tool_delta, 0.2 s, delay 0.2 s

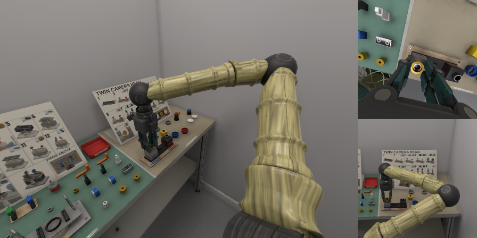R -130 404 462, 1 100 0, 61 -1 79, 29. Base. Head -41 31. Camera 492, 0 51 86, 100 0 0

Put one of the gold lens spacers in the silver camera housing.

R500501501500500500494 B500500500 E500500
